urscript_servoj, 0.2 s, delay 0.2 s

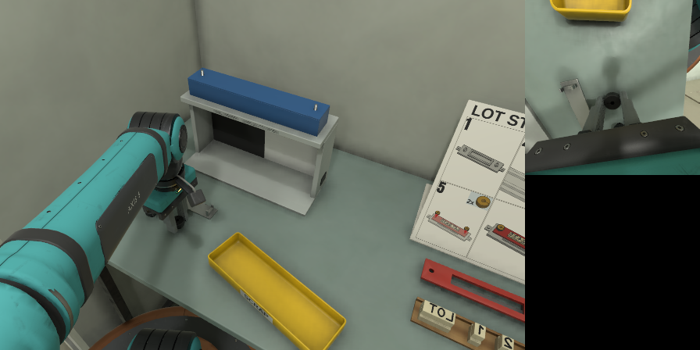R joints -16 -36 141 0 75 -65, 281 63 25, 0 0 -100, -99 14 0, 27. Camera -112 -262 627, 68 24 -69, 34 -94 2
servoj([-0.2833, -0.6265, 2.4627, -0.0046, 1.3068, -1.1415])
rq_move(193)

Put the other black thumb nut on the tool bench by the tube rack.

servoj([-0.2815, -0.6245, 2.4712, -0.0045, 1.2960, -1.1432])
rq_move(216)
